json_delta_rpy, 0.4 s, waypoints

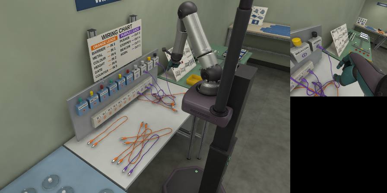R 477 -273 279, 38 4 -92, 15 -99 2, 9, tips 15 29 124, 15 64 125, 7 44 74, -9 39 65, -22 39 58. Base. Camera -253 1022 1055, 49 -66 -58, -80 -59 0

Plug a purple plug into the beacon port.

{"arm": {"position": {"x": -27.3, "y": -0.8, "z": -9.8}, "rotation": {"roll": -3.8, "pitch": 19.3, "yaw": 29.7}, "thumb": {"thumb_x": 0.0, "thumb_y": -0.1, "thumb_z": 0.0}, "index": {"index_x": -0.5, "index_y": 0.2, "index_z": 0.0}, "middle": {"middle_x": -0.1, "middle_y": -0.1, "middle_z": -0.2}, "ring": {"ring_x": -0.5, "ring_y": 0.5, "ring_z": 0.5}, "little": {"little_x": 0.1, "little_y": 0.0, "little_z": 0.7}}, "base": {"forward": 0.2, "left": 0.0, "turn_left": 0.0}}
